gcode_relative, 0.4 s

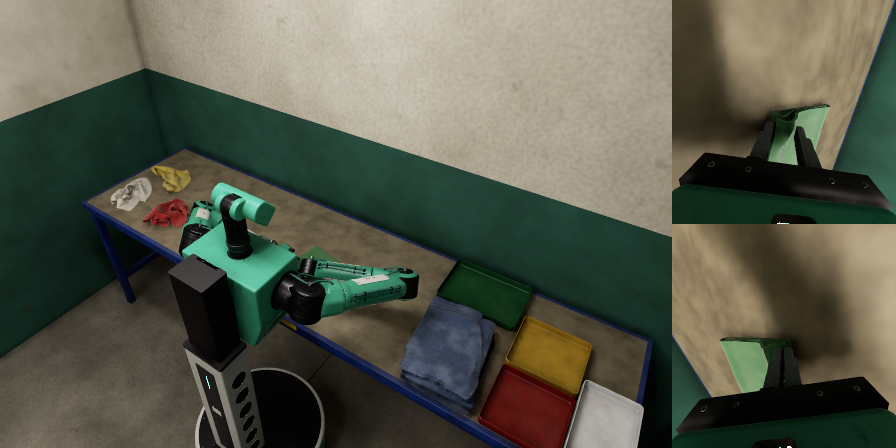R 414 -86 29, 47 -9 -88, -86 17 -48, 3. L 458 129 33, 66 -13 -74, 73 -14 67, 32. Base. Camera -679 -877 1470, 64 44 -63, 57 -82 0

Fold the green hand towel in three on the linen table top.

T1 G91 G1 X0.0 Y0.0 Z0.0 A0.0 B0.0 C0.0 S6.0
T2 G91 G1 X4.6 Y-1.3 Z2.2 A0.0 B0.2 C0.0 S30.2
